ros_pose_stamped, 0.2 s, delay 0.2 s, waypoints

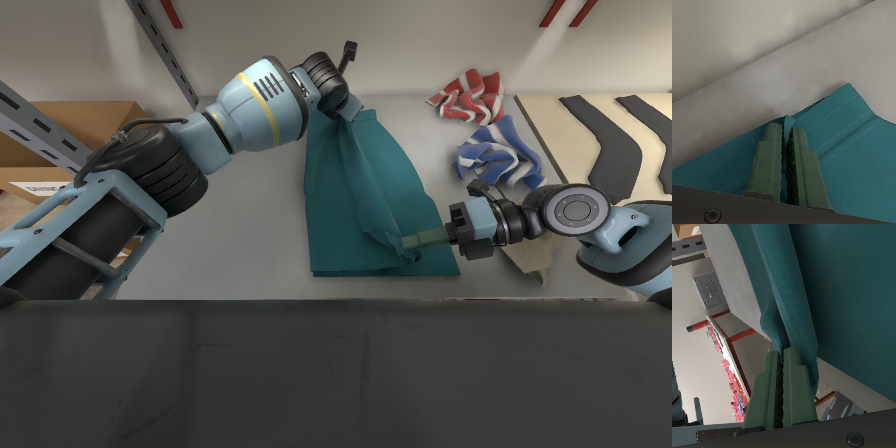R 356 -130 825, -6 88 -46, 0 -47 -88, 3. L 762 -29 798, 67 -26 -70, -58 -77 -27, 6. Base. Head 0 63. Camera 207 0 1191, 46 0 -89, 0 -100 0
right_pose: {position: {x: 0.3560, y: -0.1297, z: 0.8247}, orientation: {x: -0.856, y: -0.015, z: 0.028, w: 0.517}}
right_gripper: {position: 0.0028}
left_pose: {position: {x: 0.7616, y: -0.0288, z: 0.7978}, orientation: {x: -0.855, y: 0.342, z: -0.389, w: 0.004}}
left_gripper: {position: 0.0065}
base: {forward: 0.0000, left: 0.0000, turn_left: 0.000}
head: {pan: 0.002, tilt: 1.098}

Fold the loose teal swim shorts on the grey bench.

right_pose: {position: {x: 0.3560, y: -0.1397, z: 0.8147}, orientation: {x: -0.868, y: -0.015, z: 0.027, w: 0.495}}
right_gripper: {position: 0.0000}
left_pose: {position: {x: 0.7618, y: -0.0285, z: 0.7972}, orientation: {x: -0.855, y: 0.343, z: -0.390, w: 0.004}}
left_gripper: {position: 0.0064}
base: {forward: 0.0001, left: -0.0001, turn_left: 0.000}
